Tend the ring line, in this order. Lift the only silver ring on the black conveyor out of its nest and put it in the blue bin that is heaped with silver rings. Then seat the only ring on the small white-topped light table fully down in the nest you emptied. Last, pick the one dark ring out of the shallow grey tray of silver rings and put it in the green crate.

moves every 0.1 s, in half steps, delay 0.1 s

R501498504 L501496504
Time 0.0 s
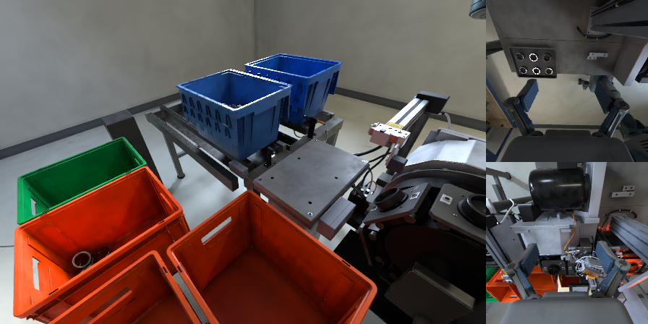C539 R689533348500600500567500425096e660508417 L774532248500600500433500575096e841511275

B499496501
B496484504
B492469508
R492496515 B489457512
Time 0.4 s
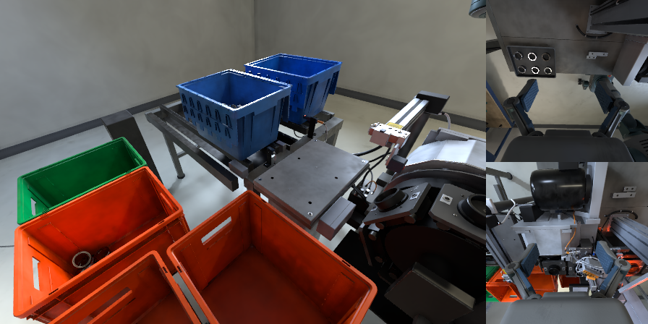C539 R689533350499600501567501426096e658508419 L775533250500600501433499574096e841511278

L488486521 B487449514
B486446514
B487451513
B489461511
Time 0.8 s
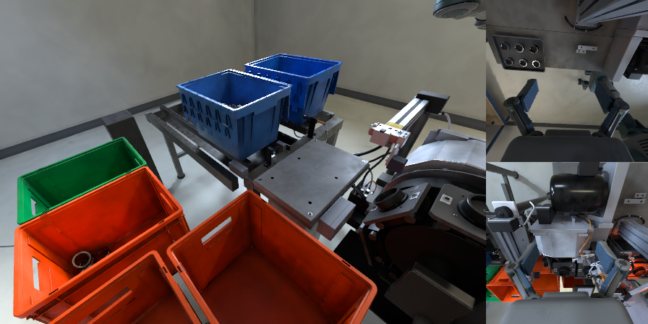C539 R678533369500600500570500429096e647508435 L768531273500600500430500571096e834511299

B492473508
B496488504
B503498508
B510498522
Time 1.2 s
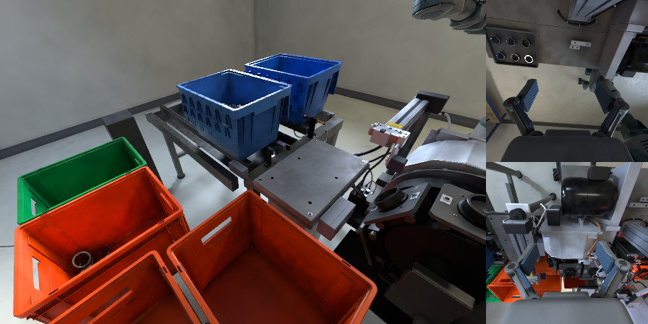C539 R674533377501600499572499430096e641508441 L766530283501600499428501570096e832512313

B517494539
B523491553
B527490560
B527490562
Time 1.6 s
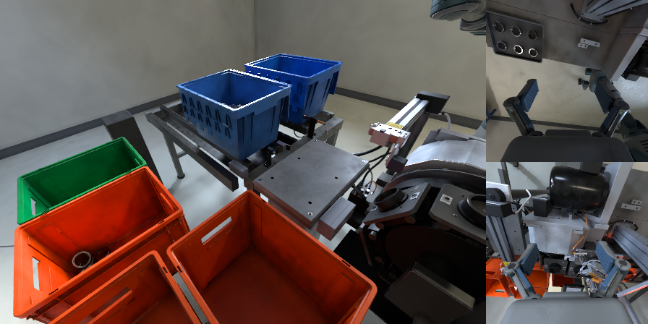C539 R678533358500600500580501440096e636508423 L782532277500600501420499560096e840512317

B525491558
B520494547
B513497531
B506499513
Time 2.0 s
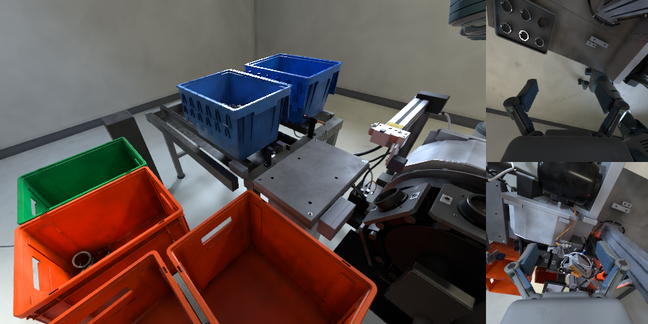C539 R681533340500600500589500454096e630508396 L796531277500600500411500546096e850511325

hold
hold
hold
hold
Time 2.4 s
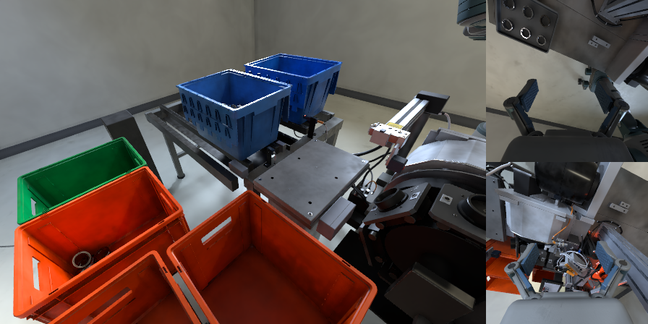C539 R683533339500600500589500455096e630508392 L799532277500600500411500545096e851512327

hold
hold
hold
hold
R489498499501506496476 L503516495498496501476
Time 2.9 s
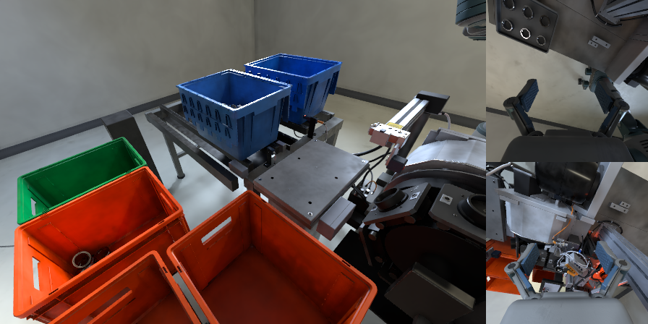C539 R682533339500600500589500455096e630508392 L798532277500600500411500545096e851511326

R476498497499514492500e490498514 L506538485496492501500
R466498492501520489500e485484526 L509556476496488499500
R459498490502526487500e484484528 L513568468494486500500
R454498488501530485500e484488528 L517580461492484502500
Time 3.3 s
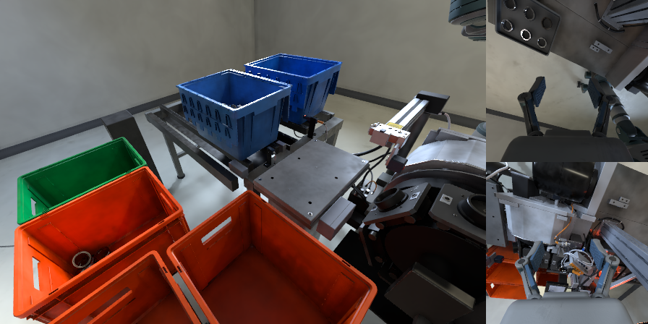C539 R678533338505600501585496447072e628507396 L799540273500600498408501540072e852515327

R450500489501532483500 L520590458492482502500
R448500488501532483500 L520592458492480501500
R448498488501532483500 L516588459492480501500
R450496489501532483500 L515588462492482501500
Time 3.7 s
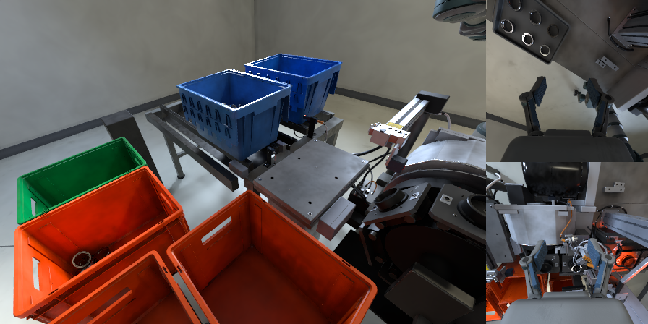C539 R667534334518598500568487428072e623507402 L804559264500600494404501527072e854520328

R448496489501532485500 L517590461490482501500
R448498488501532485500 L517590461490480503500e491516492
R447498486501532483500 L517588461490480503500e486518488
R448498488499532484500 L517584461490482501500
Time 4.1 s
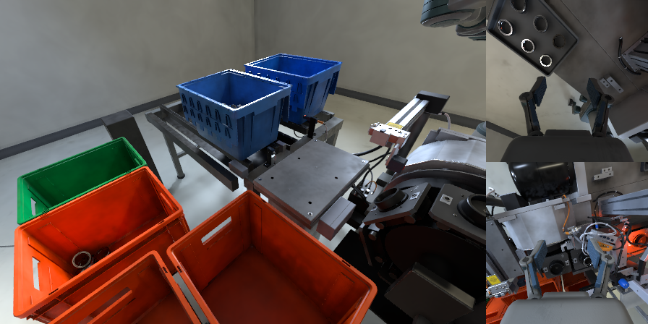C539 R656533331529595495547481414072e620509406 L807580255500599489401502513072e853525327

R448500489501532485500 L520584464492482501500
R450498487501532483500 L519576467492484501500
R451498486501532483500 L518570471492486501500
R450498489501532485500 L513560475492488502500
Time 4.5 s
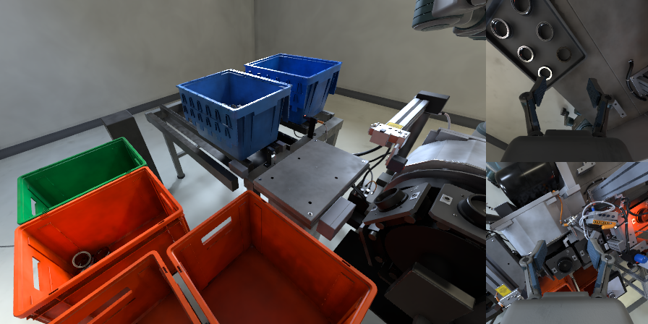C539 R644533327540591488521478405072e618512409 L812599246501599484400501500072e850531324

R450498487501534485500 L510548478494488502500
R451500486499534484500 L509538482494490500500
R455504485499532484500 L508530485496492499500
R460506481501532483500 L502514493
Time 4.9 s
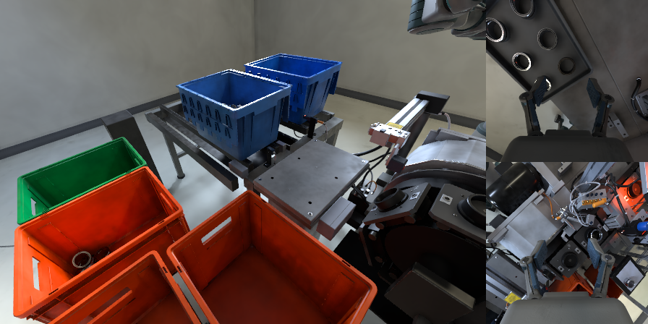C539 R634534323547586478494478403072e617514411 L814611241502598480400501491072e846536322

R467508475501532483500
R476512470501532485500 L501496502498500501500
R483518468501532485500
R492524463501532483500
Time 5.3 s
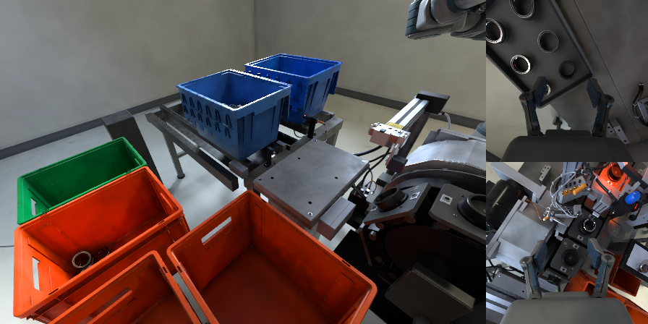C539 R626536317551580467468482407072e617517410 L815614239503598479401500489072e845537321

R497528459501534483500
R504532454499534484500
R512534452499530485500
R514534453499528485500
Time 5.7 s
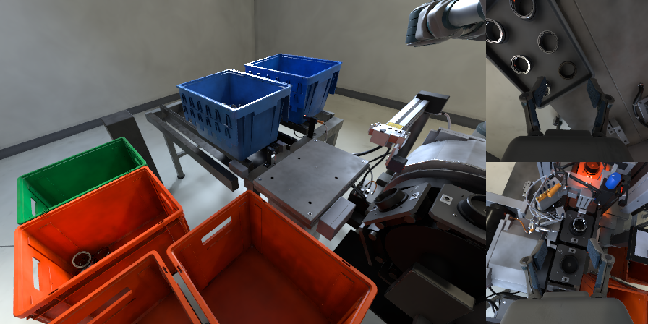C539 R625543307551574455444489418072e618522408 L815614239502598479401500489072e845537321

R512532460500526487500
R508526468499522490500
R508520472499520492500 L499494504
R507516477499516492500
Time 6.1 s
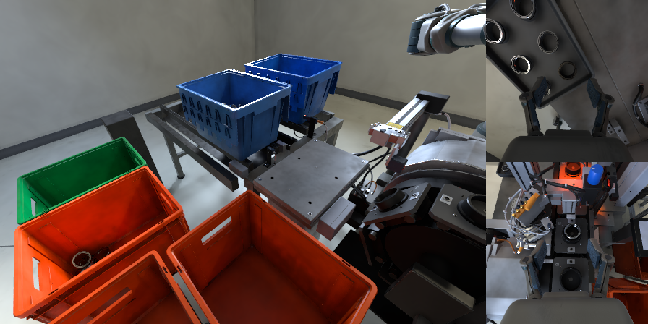C539 R628550298549569446429496430072e619526405 L815614239502598479401500489072e845537321

R507512483500512494500
R504504492 L499496503
hold
R499496504
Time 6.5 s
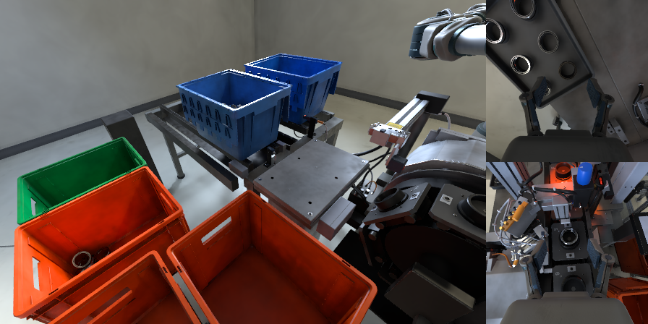C539 R629554293547567443422500437072e620528403 L815614239502598479401500489072e845537321

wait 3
R499496504 L499494504
R500494506 L497492505
hold
hold
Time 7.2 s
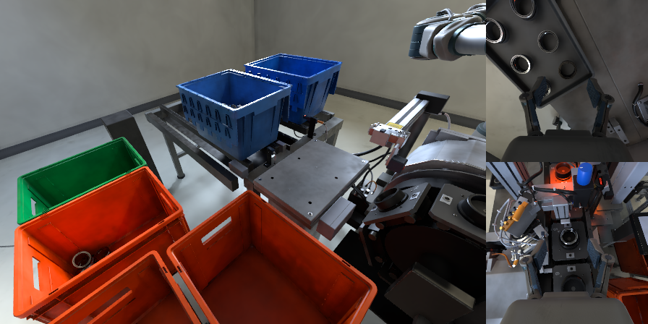C539 R629553293547567442422500437072e620528403 L815614239502598479401500489072e845537322

hold
R506516492 L499516504e487504492
R513536481 L497540505
R520552472 L499556503
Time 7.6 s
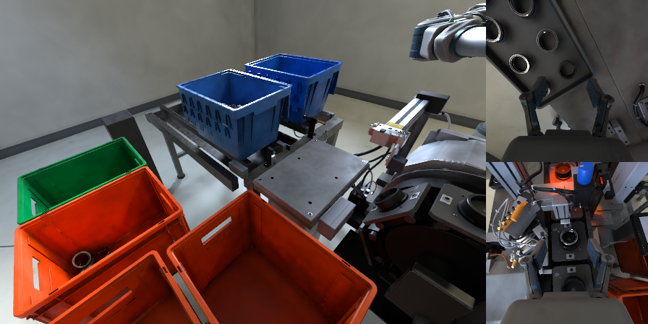C539 R630554293547567442422500437072e621528402 L815615240502598479401500489072e845537321

R522560470 L499564503
R522558470 L499562504
R519552475 L499556504
R513546483497502499500 L499546503
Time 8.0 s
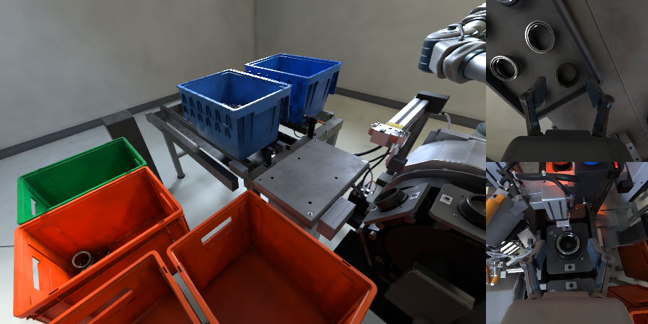C539 R634567286547567443423500437072e625534396 L814629240502598480401500489072e840543320

R508540491 L497536503
R505530496500502500500 L497526503
R504520501 L497518505
R503510503 L499508504
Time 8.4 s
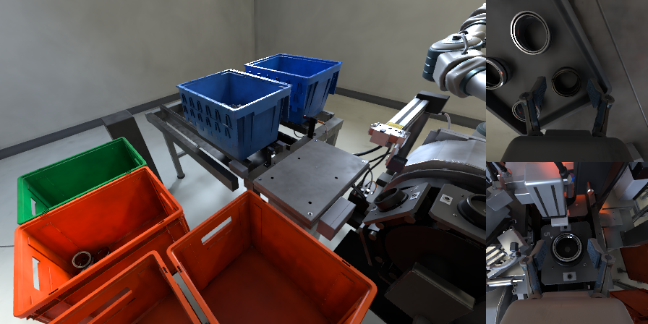C539 R637577282547567442422500437072e628539393 L814639240502598479401500489072e836548319

hold
hold
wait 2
R499496504500500500460 L499496503500500500460
R499496504500500500460 L499496503500500500460
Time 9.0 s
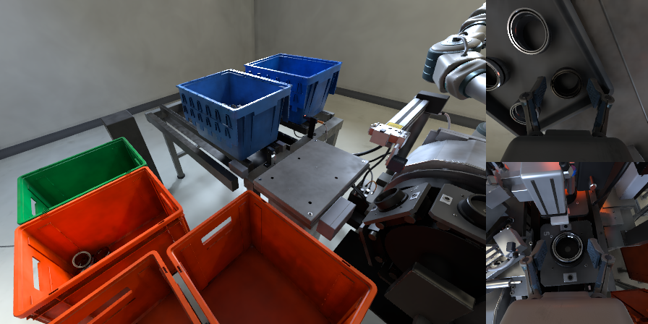C539 R637579282546567442422500438072e628540393 L814640240502598479401500489072e836549319

R501498504500500500460 L499496503500500500460
R501498504500500500460
R501498504500500500490 L501494504
R501498504499500498490 L501494504500500500460
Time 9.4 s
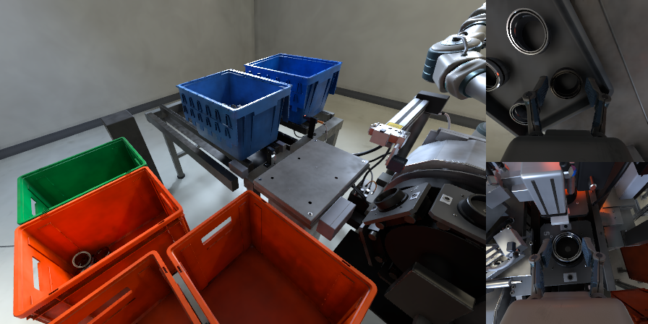C539 R637579282546567442422500438054e628540393 L814641240502598479401500489058e835549319

R501498504499500498490 L499496503500500500460
R499498503500500500500 L499494503500500500490
L499494503500500500490
L499494503500500500490
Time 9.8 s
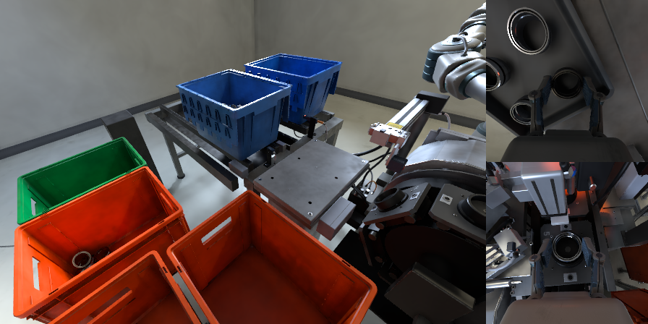C539 R637579282547567442422500438053e628540393 L814641240502598480401500489054e835549319

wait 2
R501494504
R501486504
R501478504 L499486504
R501474504 L499468504e503482497
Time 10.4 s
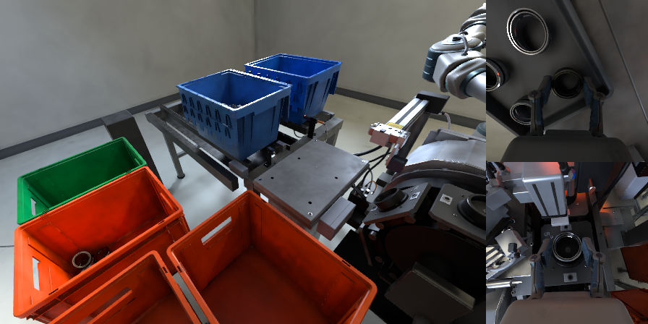C539 R637577282547567442422500438053e628539393 L814640240502598480401500489054e835549319

R495474512 L499450504
R483476525 L497434505
R472472536 L489420512500502500500
R464462545500504500500 L480408521500504500500
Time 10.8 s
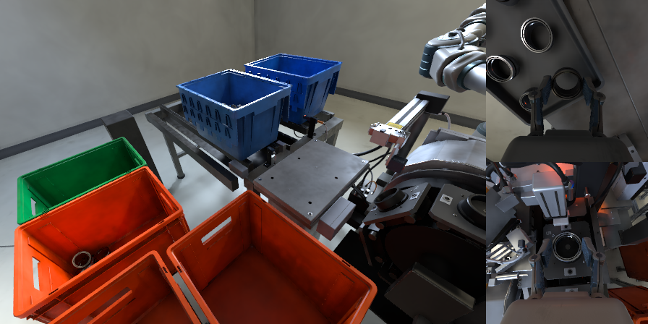C539 R635573285546567442422500438053e626537395 L814630240502598479401500489054e840543319

R458452553502510499500 L468406531500508500500
R457444562506514498500 L456412540500516500500
R454436565508518499500 L448418546500518500500
R451434564509520501500 L445424550502518499500e509470503
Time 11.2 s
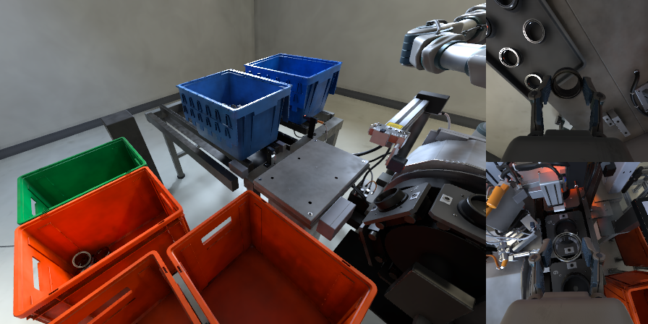C539 R626563296541569440416502445053e618533407 L806611247501598478400500498054e848535323

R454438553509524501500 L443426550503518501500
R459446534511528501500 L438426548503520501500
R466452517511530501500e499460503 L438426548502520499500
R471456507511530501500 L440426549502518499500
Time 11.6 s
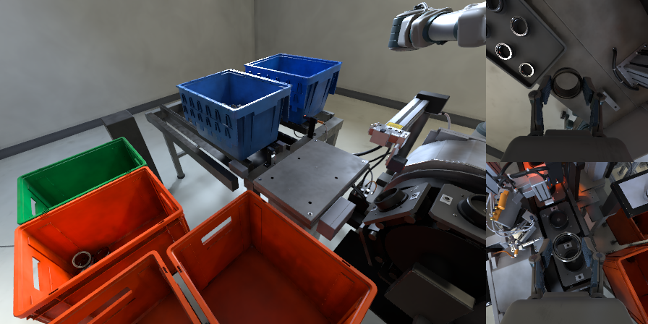C539 R616550306529573438407505463053e614525417 L793595257498598479401500512054e851530325

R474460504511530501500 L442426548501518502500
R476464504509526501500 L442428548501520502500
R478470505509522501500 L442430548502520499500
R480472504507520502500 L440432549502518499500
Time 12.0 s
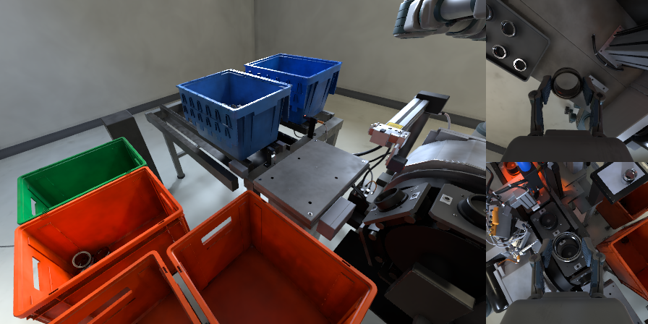C539 R610543306515578440402506483053e614518417 L780580267494598479403500526053e850526324

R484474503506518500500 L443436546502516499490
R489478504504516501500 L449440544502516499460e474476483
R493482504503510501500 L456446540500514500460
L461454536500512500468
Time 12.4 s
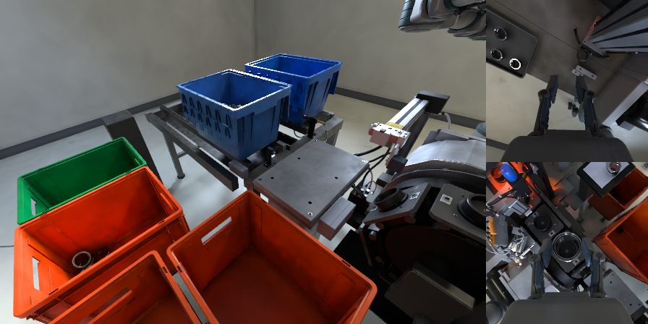C539 R607539306508581442400506495053e615513415 L770568275493598480407500536032e846521321

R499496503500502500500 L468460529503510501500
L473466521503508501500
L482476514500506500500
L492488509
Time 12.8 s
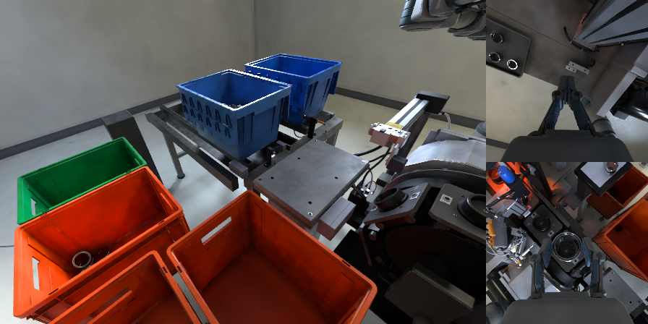C539 R606538306506581442400506498053e616513415 L762559282491598482410500544000e842518319

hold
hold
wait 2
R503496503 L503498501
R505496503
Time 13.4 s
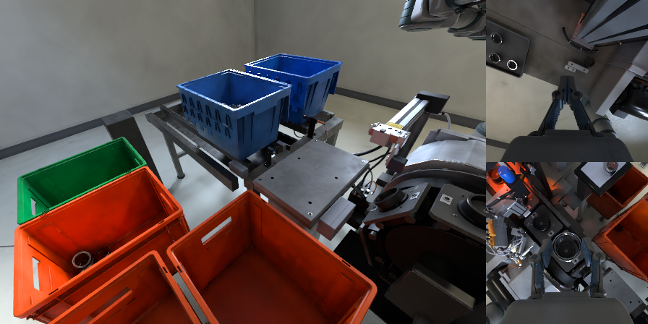C539 R606538306506581442400506498053e616513415 L761558282491598481410500545000e841518319

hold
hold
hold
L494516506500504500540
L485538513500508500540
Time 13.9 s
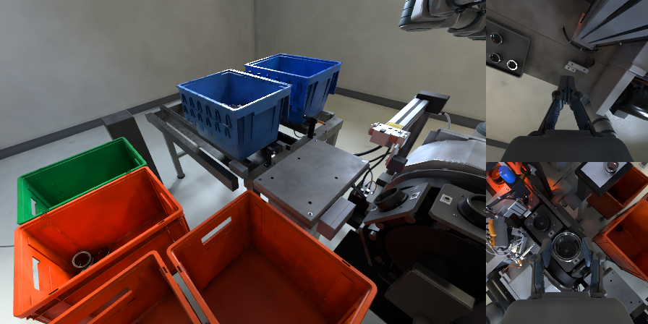C539 R607538306506581442400506498053e616513415 L762558282491598481410500544000e841518319

R501496502 L475558519500512500540
L469570523500514500540
L465582528500516500539e477524487
L463586529501516502500e472526486
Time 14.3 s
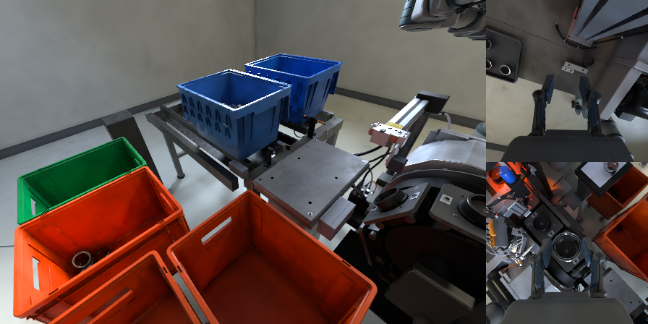C539 R607538306506581442400506498053e616513415 L756571285490598482414500552055e839522317

L461588529501518502500e472534486
L461588528498518501500e468538485
L462586527498516501500e462538485
L462584527501516502500e462538487
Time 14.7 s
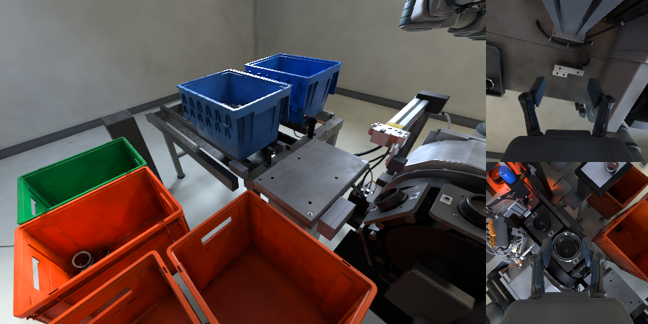C539 R607538306506581442400506498053e616513415 L748591291488598484422500563074e833529314

L466578526501516502500
L469570523498514501500
L473560519498510501500
L476552516501510502500
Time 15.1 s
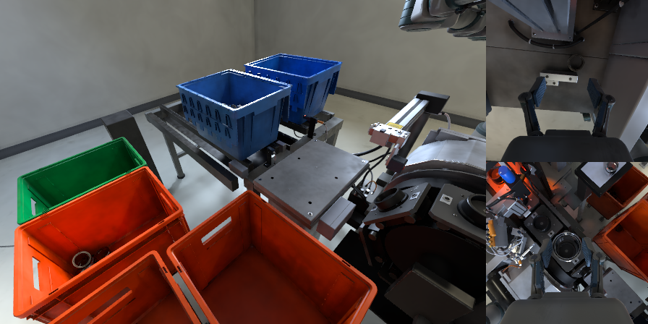C539 R606538306506581442400506498053e616513415 L740609296486598486430500571074e825537312

L482542514501508502500
L487532511498506501500
L492516507
L499504504
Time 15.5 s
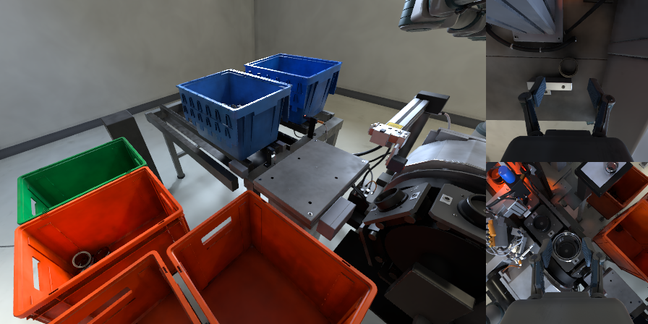C539 R606538306506581442400506498053e616513415 L735619299485598487434500575074e820542311

hold
L503496501
hold
hold
L500520500
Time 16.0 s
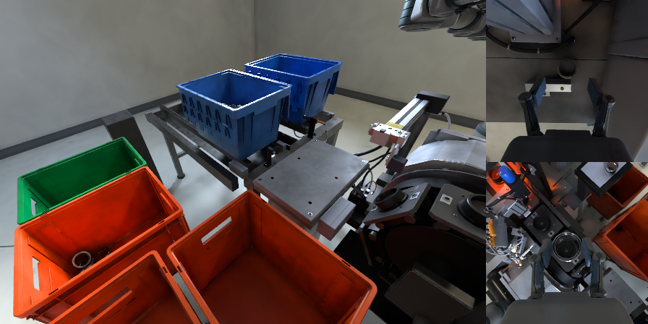C539 R606538306506581442400506498053e616513415 L734620299484598486435500576074e820543311

L497542497e481518500
L494558496e475524500
L494560494
L495556497
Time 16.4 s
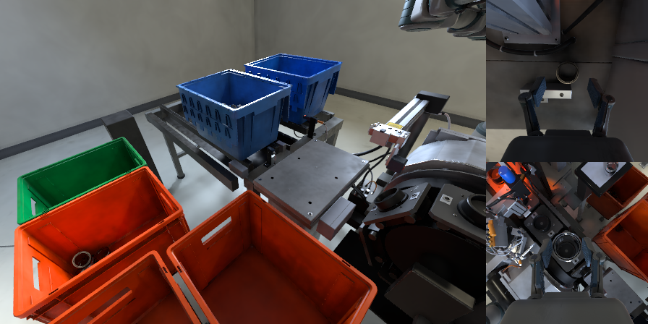C539 R606538306506581442400506498053e616513415 L733629298485598486434500576074e817546311

L500546500
L503534501
L502524499
L502512499
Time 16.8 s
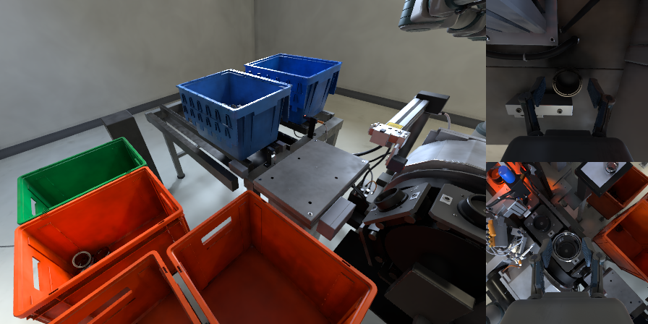C539 R606538306506581442400506498053e616513415 L733639298485598487435500576074e814552312

L500500500501502502500
hold
L503496501
L503498501500500500460
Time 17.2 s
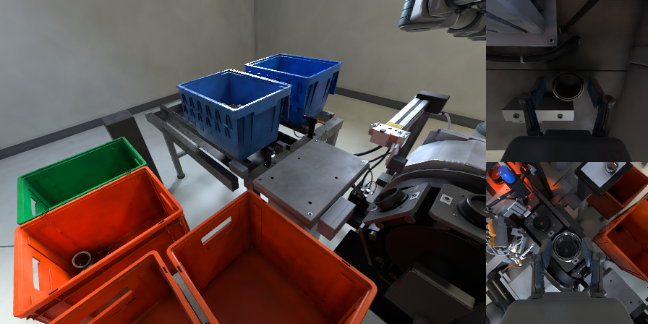C539 R606538306506581442400506498053e616513415 L733642297484598487435500576074e813553313

L503498501500500500460
L503496501500500500460
L503496501
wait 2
L501498502500500500460
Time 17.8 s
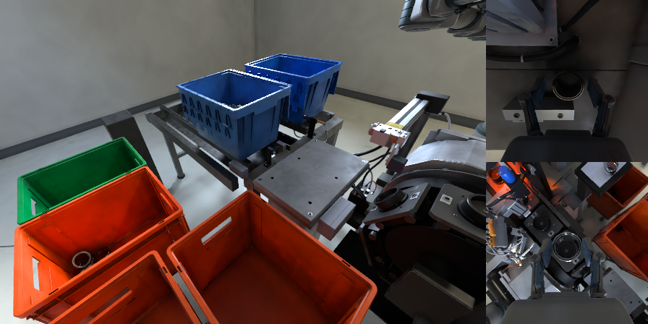C539 R606538306506581442400506498053e616513415 L733642298484598487435499576071e813553313

L501498502500500500460
L503498501498500501490
L503498501498500501490
L503498501500500500490
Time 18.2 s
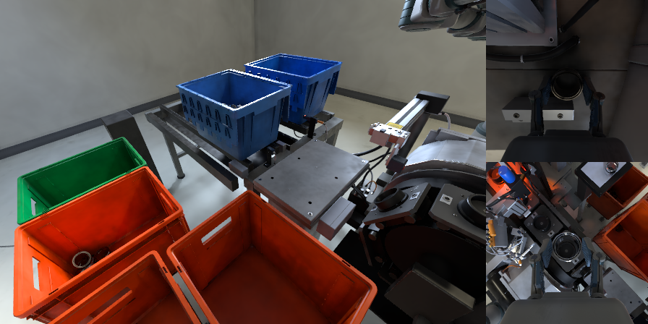C539 R606538306506581442400506498053e616513415 L733642298484598487435500576053e814553313

hold
hold
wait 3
L503494501
L501480502
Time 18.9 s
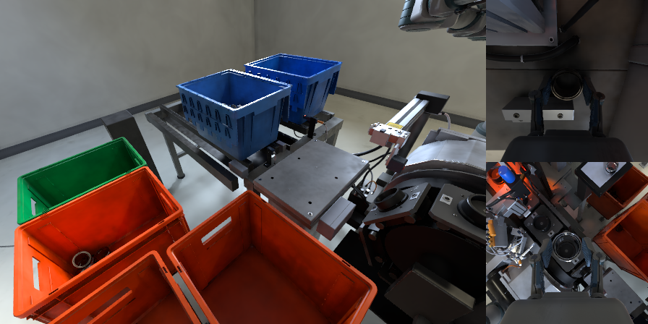C539 R606538306506581442400506498053e616513415 L733642298484598487435500576053e814553313

L500458500
L503438501
L508426499500498500500e512462492
L511412494500496500500e518452492
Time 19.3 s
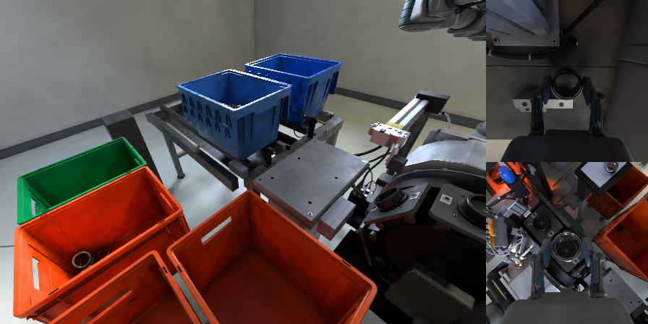C539 R606538306506581442400506498053e616513415 L733632298484598487435500576053e816550312

L518402490500494500500e522452495
L527398485500490500500e529454499
L534400483502484499500e532456502
L540402481502482499500e533460506
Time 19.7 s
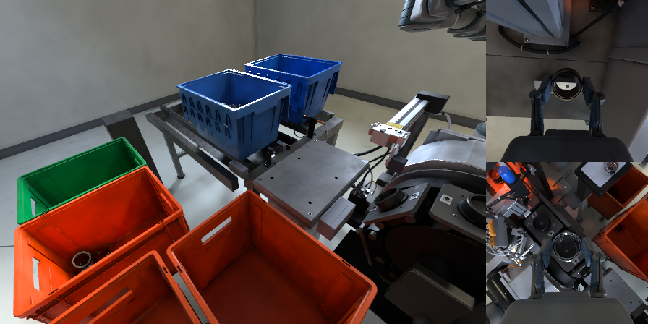C539 R606538306506581442400506498053e616513415 L738612295485598485430500572053e822539311

L541402478500484500500e537458509
L542402480500484500500e530458509
L543402484500482500500
L543404482499482498500
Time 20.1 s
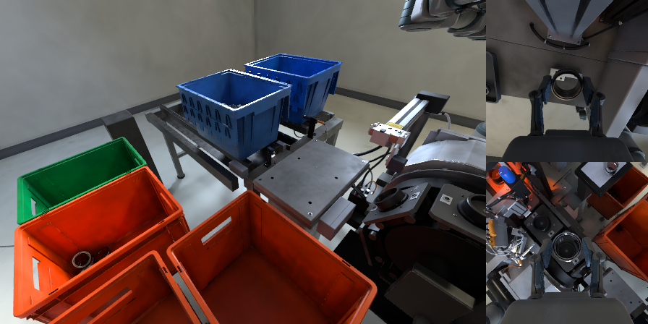C539 R606538306506581442400506498053e616513415 L746591291486598484422500562053e831530314

L541406483499484498500
L538414481502484499500
L536422482502486499500
L532430483500488500500
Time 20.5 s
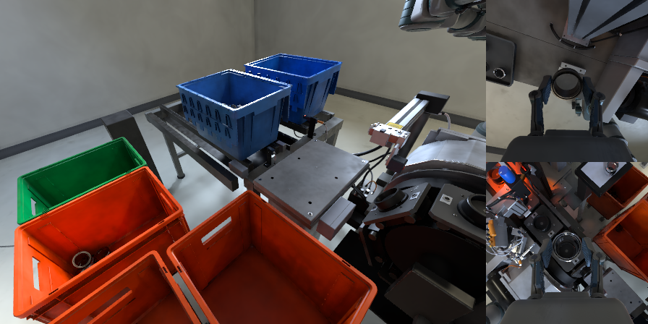C539 R606538306506581442400506498053e616513415 L755572286489598482415500552053e838523317

L527438487500490500500e508476506
L523448488500492500500
L518458490499492498500
L509474495
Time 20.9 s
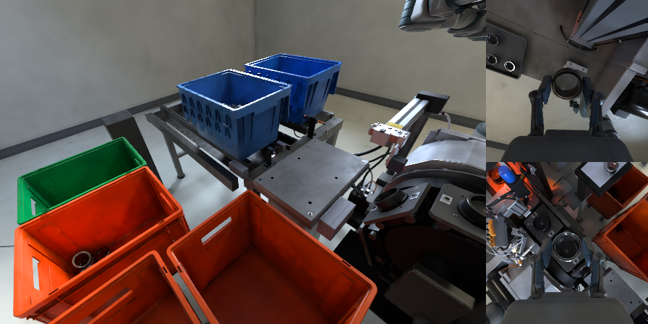C539 R607538306506581442400506498053e616513415 L761560283490598482411500546053e841518319

hold
hold
hold
hold
B494500500
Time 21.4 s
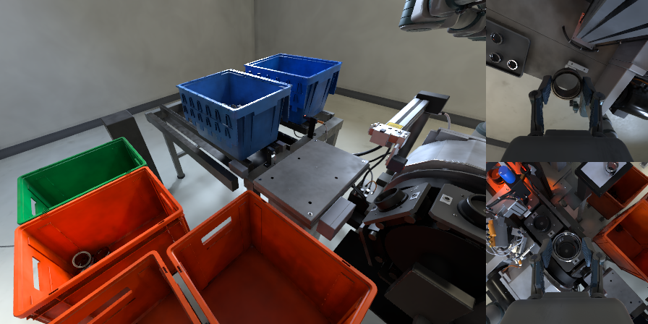C539 R607538306506581442400506498053e616513415 L761558283491598482411500545053e841517319

B483500501
B471501502
B461501502
B452501502
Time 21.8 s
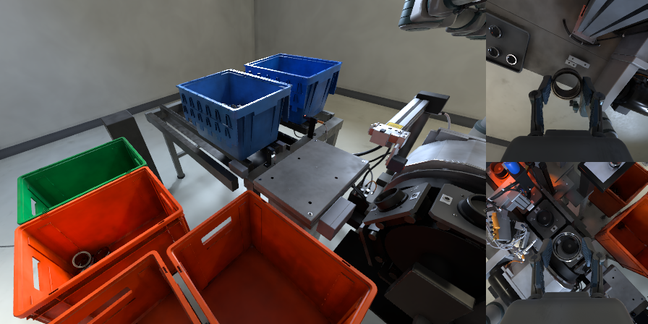C539 R611539313507581442400506497053e619513421 L766558290491598482410500544053e845517325

L503496503499500503500 B445501503
B439501503
B436501503
B436501503
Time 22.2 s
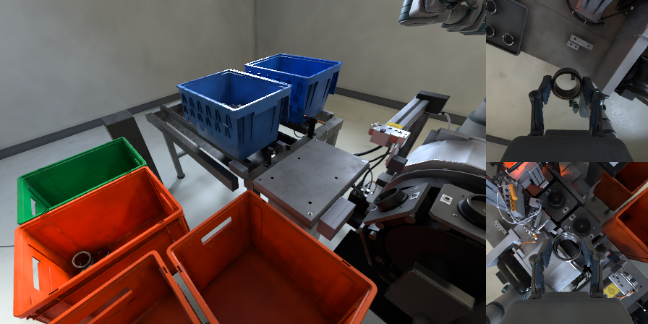C539 R624538334507581442400506496053e630513441 L779558313491598481410500544053e857517347

B438501503
B441501503
B447501503
B456501502
